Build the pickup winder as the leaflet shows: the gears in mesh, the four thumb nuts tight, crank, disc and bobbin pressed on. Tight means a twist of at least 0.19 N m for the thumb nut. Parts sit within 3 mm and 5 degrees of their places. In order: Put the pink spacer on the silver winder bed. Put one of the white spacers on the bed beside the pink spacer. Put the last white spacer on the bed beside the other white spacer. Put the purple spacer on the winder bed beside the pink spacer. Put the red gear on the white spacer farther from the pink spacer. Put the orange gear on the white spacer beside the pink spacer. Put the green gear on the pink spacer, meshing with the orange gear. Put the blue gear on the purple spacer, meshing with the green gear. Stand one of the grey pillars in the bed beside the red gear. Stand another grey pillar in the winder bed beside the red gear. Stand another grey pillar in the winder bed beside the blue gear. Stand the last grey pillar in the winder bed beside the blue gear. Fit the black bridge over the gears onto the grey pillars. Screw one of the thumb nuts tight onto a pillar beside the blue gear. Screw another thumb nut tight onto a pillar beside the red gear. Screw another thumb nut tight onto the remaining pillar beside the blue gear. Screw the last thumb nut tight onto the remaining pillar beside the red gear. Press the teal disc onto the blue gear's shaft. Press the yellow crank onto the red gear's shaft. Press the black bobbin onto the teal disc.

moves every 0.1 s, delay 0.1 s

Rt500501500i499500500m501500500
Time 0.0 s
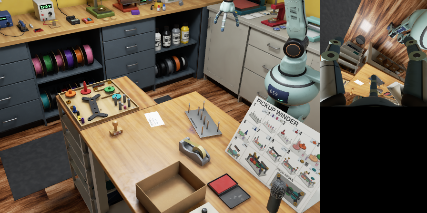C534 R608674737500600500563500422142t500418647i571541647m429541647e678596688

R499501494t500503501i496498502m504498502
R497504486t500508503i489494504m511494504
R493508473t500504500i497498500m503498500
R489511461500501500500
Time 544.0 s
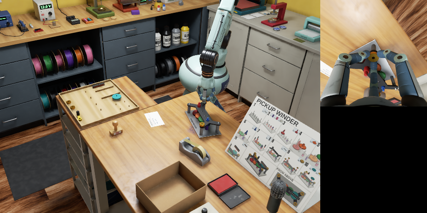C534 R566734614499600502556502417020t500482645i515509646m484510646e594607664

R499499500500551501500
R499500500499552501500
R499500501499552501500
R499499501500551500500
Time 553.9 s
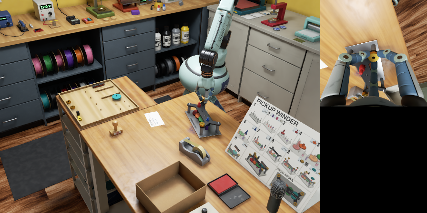C534 R566734614500600501577500436020t500482646i516509646m485510646e594607664

R499500500500552501500
R499500500500551500500
R499500500500550500500i487495493m511490493
R499500500501551501500
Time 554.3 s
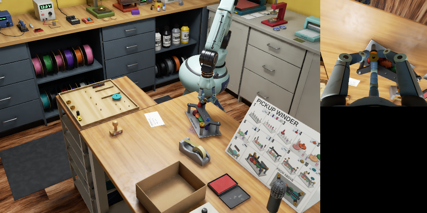C534 R566734614500600501511501401020t500482646i516509646m485510646e594607664

R499500501501552501500
R499500501500552501500
R499500501500552501500
R499500501500551501500
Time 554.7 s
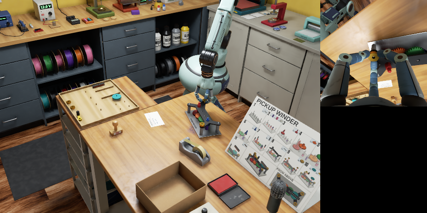C534 R566735614500600501446501416020t500482646i516509645m485509646e594607664

R499500501500550500500
R500500501500551500500i487496495m511492494
R500500501500551501500
R500499501500552501500
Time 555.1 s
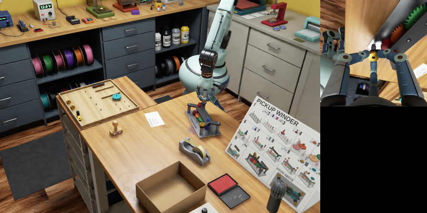C534 R566735614501600501403501476020t500481646i515509645m485509646e594607664

R500499501500551501500
R500499501501551501500
R500499501501551501500
R500500501500551501500
